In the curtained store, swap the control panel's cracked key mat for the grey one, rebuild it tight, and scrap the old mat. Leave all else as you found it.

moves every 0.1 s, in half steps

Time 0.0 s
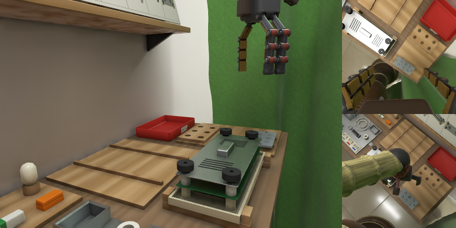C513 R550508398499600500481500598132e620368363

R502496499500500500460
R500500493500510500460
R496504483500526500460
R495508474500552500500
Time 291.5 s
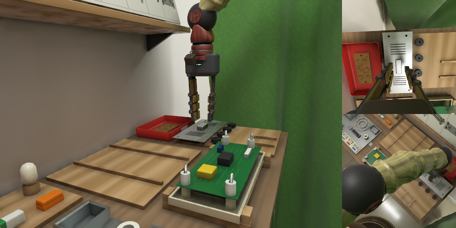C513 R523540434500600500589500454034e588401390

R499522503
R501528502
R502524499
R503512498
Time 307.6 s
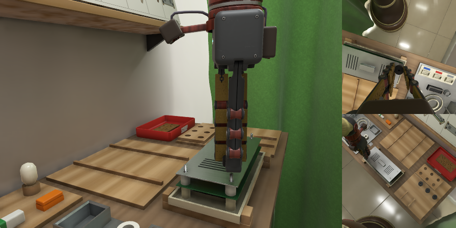C513 R521531331500600500489500401024e592384338

R501504502
R500508500
R501508502
R503506501
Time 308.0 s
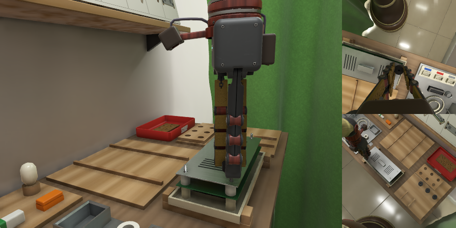C513 R521533331500600500489500401024e591386338

R503502501
R503502501
R503502501
R501502502
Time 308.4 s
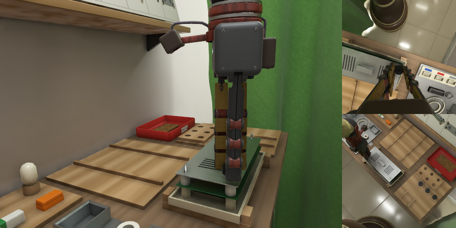C513 R521534331500600500489500401024e591386338

R501504502
R502506503
R503504501
hold
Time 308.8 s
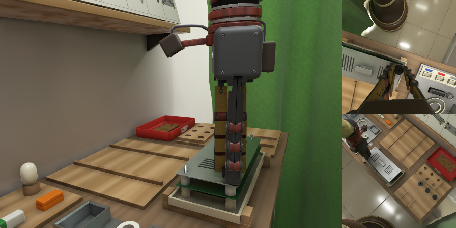C513 R521535331500600500489500401024e590387338

hold
hold
R504502502500508500500
R504502502500550500500
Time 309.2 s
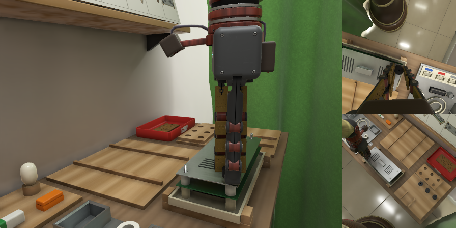C513 R521535331500600500484500401024e590387338

R504502502500596500500
R503502501500622500500
R503502501500626500500
R503502501502628499500
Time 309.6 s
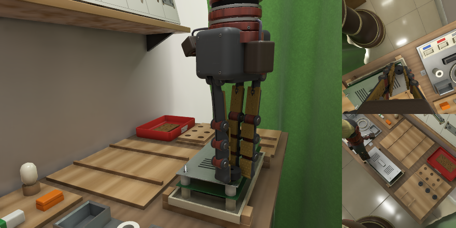C513 R521535331500600500416499446024e590387338

R503502501502628499500
R503502501502628499500
R501502502502628499500
R501502502502628499500
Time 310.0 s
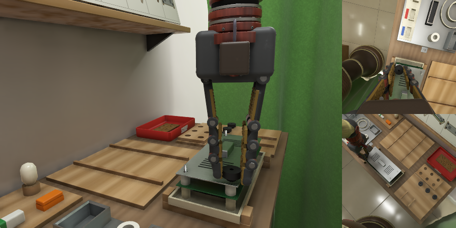C513 R521535331500600500405500532024e590387338

R501502502503628501500
R501502502501628502500
R501502502501628502500
R501502502501628502500
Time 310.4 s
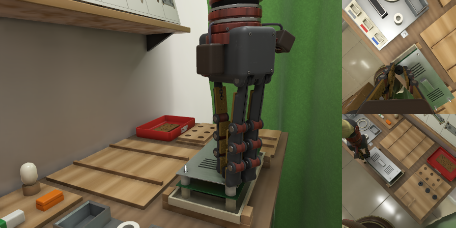C513 R521535331500600500466500594024e590387338

R501502502501628502500
R501502502501628502500
R501502502501628502500
R501502502503628501500
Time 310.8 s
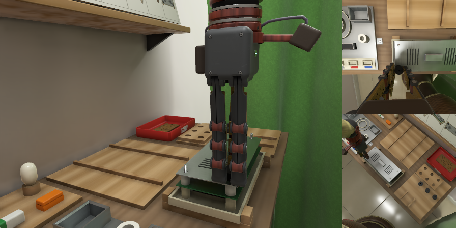C513 R521535331500600500543500590024e590387338

R501502502503622501500
R501500502503594501500
R502500503500564500500
R502500503500548500500
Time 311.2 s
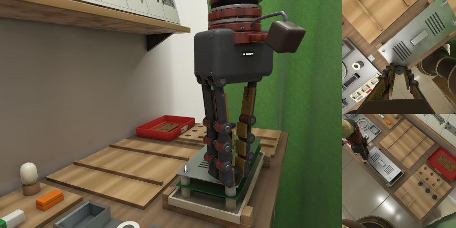C513 R521535331500600500592500540024e590387338

R502500503501544502500
R502500503501542502500
R502500503500542500500
R502500503500544500500
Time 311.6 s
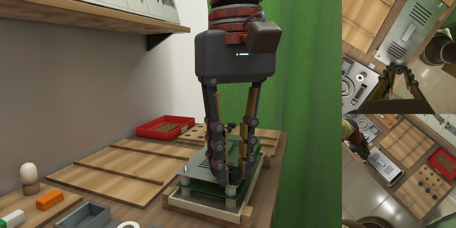C513 R521535331500600500599500511024e590387338

R502500503500544500500
R502500503500542500500
R502500503500542500500
R502500503501542502500
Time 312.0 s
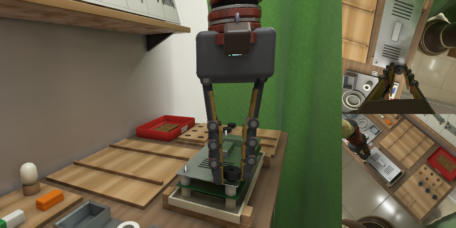C513 R521535331500600499599500485024e590387338

R502500503503544501500
R502500503502544499500
R502500503500542500500
R502500503500542500500
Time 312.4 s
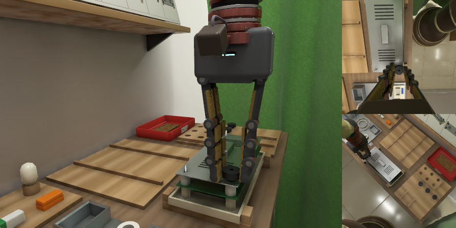C513 R521535331500600500588500453024e590387338

R502500503500542500500
R502500503500542500500
R502500503500548500500
R502500503502576499500
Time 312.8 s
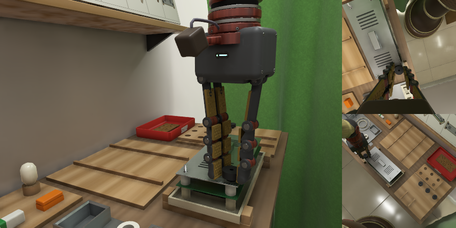C513 R521535331500600500568500427024e590387338

R502500503503600501500
R502500503501574502500
R502500503500532500500
hold
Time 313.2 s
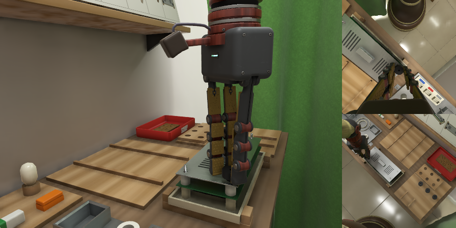C513 R521535331500600500533500406024e590387338

hold
R501496502
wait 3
R501498502500498500515
R502500503500496500509
R504500502500488500500
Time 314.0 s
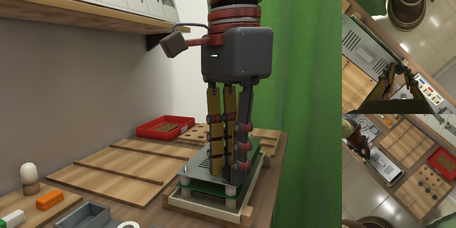C513 R521535331500600500534500406024e590387338

R504500502500472500500
R502500503500434500500
R501498502500398500500
R501496502500378500500
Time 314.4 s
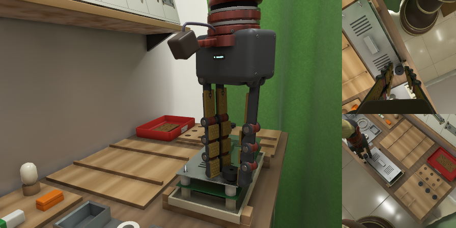C513 R521535331500600500570500428033e590387338

R503496501498374501500
R503498501498372501500
R503498501500372500500
R501498502499374498500
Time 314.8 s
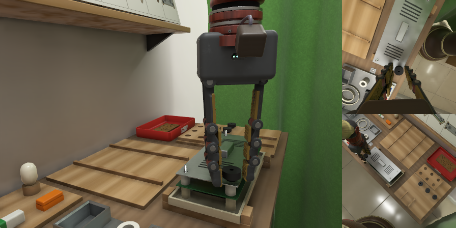C513 R521535331500600500599500510033e590387338

R501496502499374498500
R501498502497374499500
R503498501498374501500
R501498502500374500500
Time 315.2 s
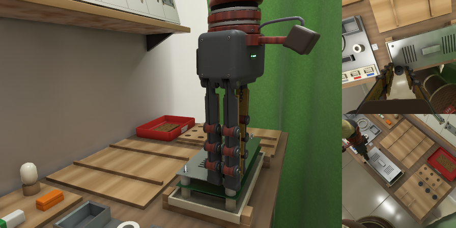C513 R521536331500600500554500584033e590387338

R501496502500372500500
R501496502499372498500
R503496501497374499500
R503498501498374501500
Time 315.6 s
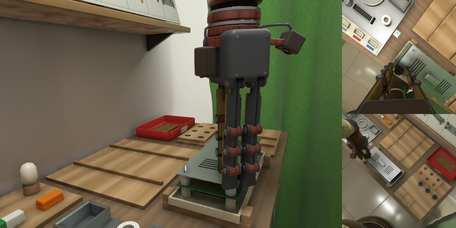C513 R521535331500600500468500595033e590387338

R503498501498374501500
R501496502500374500500
R501496502500374500500
R501498502500374500500
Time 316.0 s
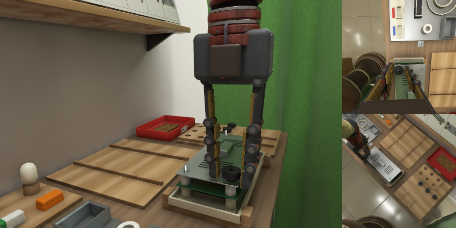C513 R521535331500600500406500534033e590387338

R503498501500374500500
R501496502498372501500
R503496501497372499500
R501496502499374498500
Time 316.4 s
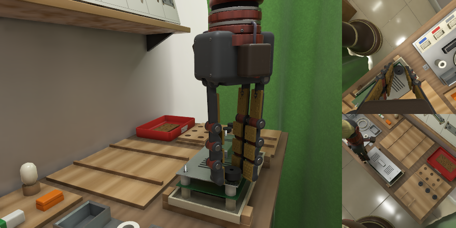C513 R521535331500600500415500447033e590387338

R501498502500382500500
R503498501498424501500
R504498502498470501500
hold
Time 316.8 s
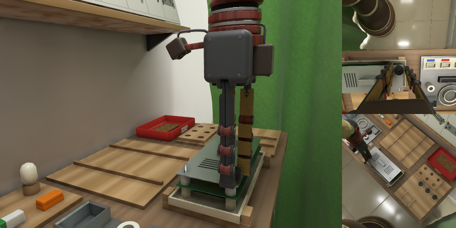C513 R521536331500600500456500410033e590387338

R501496502500500500500
R502496499500500500489
hold
R503498501500504500500
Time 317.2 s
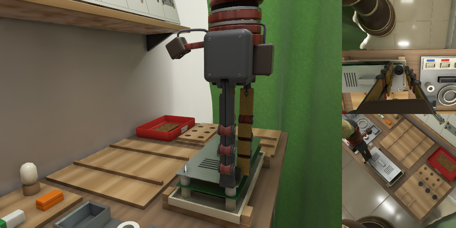C513 R521535331500600500456500410033e590387338

R501496502500514500500
R501496502500530500500
R501496502500566500500
R504498502500602500500
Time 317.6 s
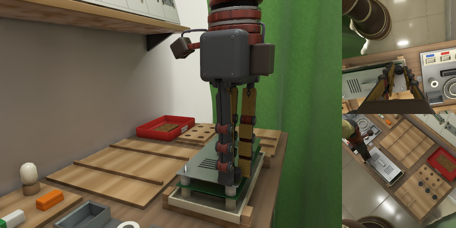C513 R521535331500600500436500423025e590387338

R502498503503622501500
R502498503503626501500
R502498503500626500500
R502498503500626500500
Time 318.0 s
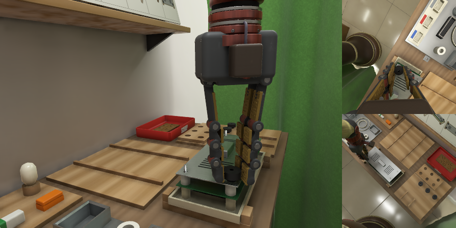C513 R521535331500600500400500499024e590387338

R502498503500626500500
R502498503502628499500
R504498502500628500500
R503498501501626502500
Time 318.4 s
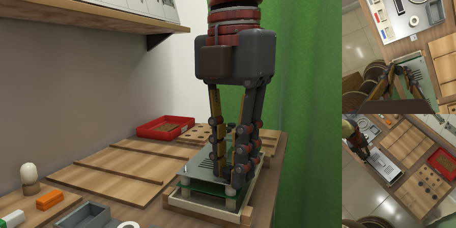C513 R521535331500600500438500578024e590387338

R503498501501626502500
R501496502502626499500
R501496502500628500500
R501496502500628500500
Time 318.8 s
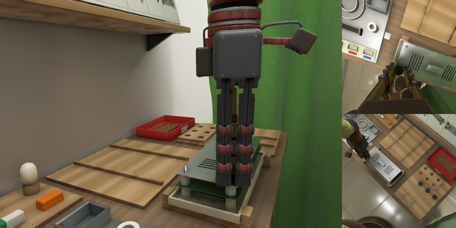C513 R521535331500600500522500598024e590387338

R501496502501626502500
R501496502501626502500
R501496502501626502500
R501496502500628500500
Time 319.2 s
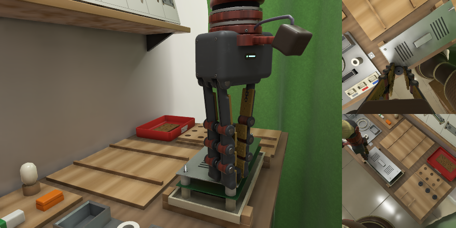C513 R521536331500600500590500544024e590387338

R501496502500628500500
R501496502500622500500
R501496502501592502500
R501496502503562501500
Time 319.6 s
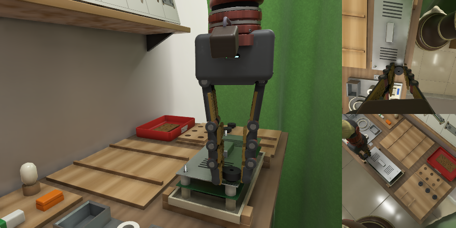C513 R521536331500600500593500464024e590387338

R499496503500546500500
R499496503500542500500
R499496503500542500500
R499496503501546502500
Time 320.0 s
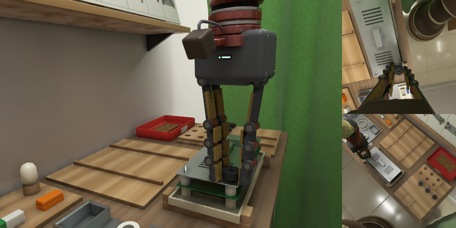C513 R521536331500600500580500440024e590387338

R499496503501574502500
R499496503501596502500
R499496503500574500500
hold
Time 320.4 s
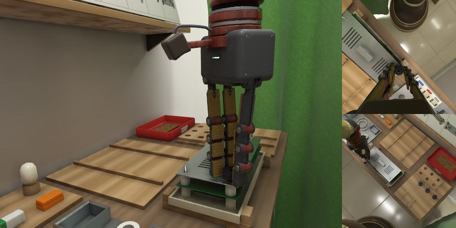C513 R521536331500600500535500406024e590387338

hold
hold
R501496502500500500500
hold
hold
hold
R501496502500500500500
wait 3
R501496502501498502508
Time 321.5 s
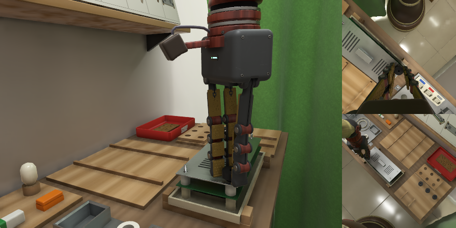C513 R521536331501600500532500405024e590387338

R502496503501494502500
R500496504500486500500
R500496504500472500500
R502496503498434501500
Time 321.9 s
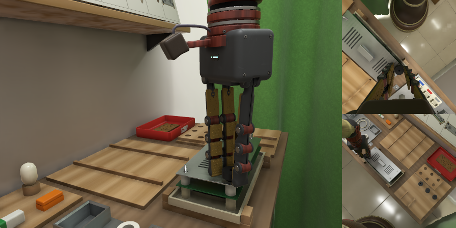C513 R521535331500600500541500409031e590387338

R503498501498396501500
R503498501500378500500
R503498501500374500500
R503498501499374498500
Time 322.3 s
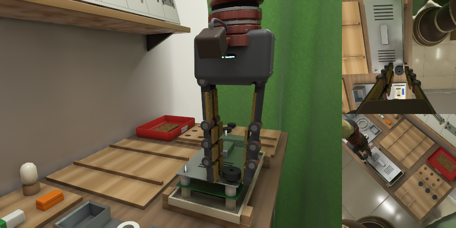C513 R521536331500600500594500466032e590387338

R501498502499374498500
R501496502497374499500
R503496501497372499500
R504496502498372501500
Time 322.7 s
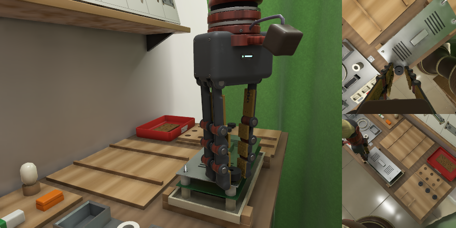C513 R521535331500600500585500552032e590387338

R503498501500374500500
R501498502500374500500
R500498500500374500500
R501498502497374499500
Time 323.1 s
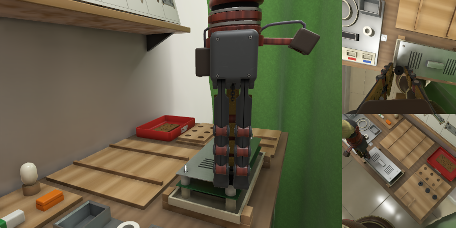C513 R521536331500600500512500599032e590387338

R503496501499374498500
R502496503500374500500
R501496502498372501500
R503498501498372501500
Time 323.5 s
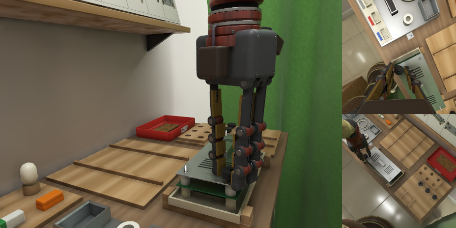C513 R521536331500600500430500571032e590387338

R501498502500374500500
R503498501500374500500
R501496502499374498500
R503496501499374498500
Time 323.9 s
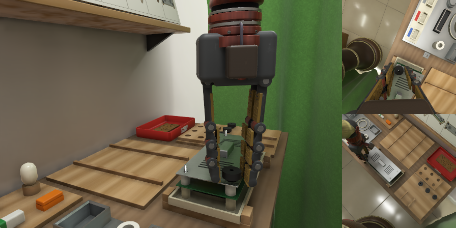C513 R521536331500600500401500490033e590387338

R501496502498374501500
R503498501498374501500
R503496501498382501500
R503496501500422500500
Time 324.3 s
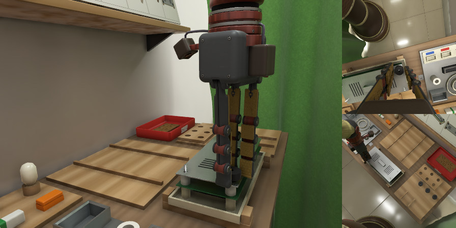C513 R521536331500600500444500417032e590387338

R501496502500468500500
hold
hold
R501498502500502500489
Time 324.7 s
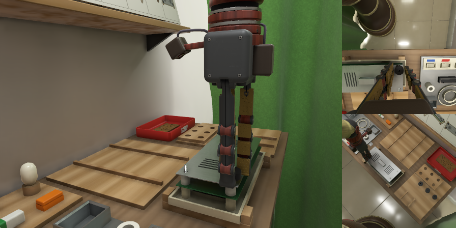C513 R521536331500600500457500410032e590387338

R503498501500504500500
R503498501500514500500
R503496501500530500500
R501496502500566500500
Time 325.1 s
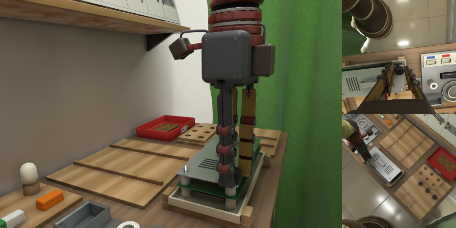C513 R521536331500600500443500418027e590387338

R501496502500602500500
R502496503500622500500
R502496503501626502500
R502496503503626501500
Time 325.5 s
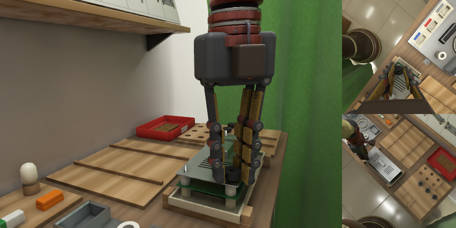C513 R521536331500600500401500488024e590387338

R504496502502626499500
R504496502500626500500
R504496502500628500500
R504496502500628500500
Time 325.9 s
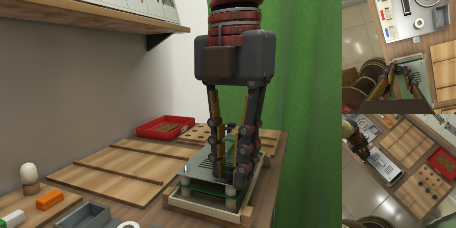C513 R521536331500600500429500571024e590387338

R503496501502626499500
R503496501502626499500
R503496501500626500500
R501496502501628502500
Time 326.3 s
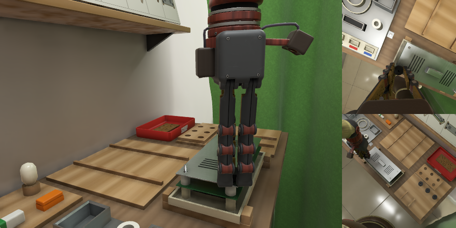C513 R521536331500600500511500599024e590387338

R501496502501628502500
R501496502501626502500
R501496502500626500500
R501496502500626500500
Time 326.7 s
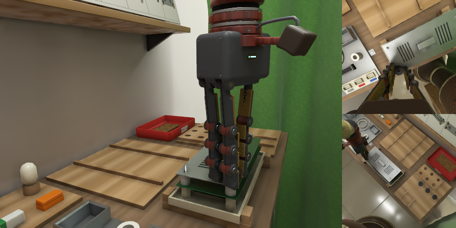C513 R521536331500600500584500553024e590387338

R501496502500622500500
R501496502503594501500
R499496503503564501500
R499496503500546500500
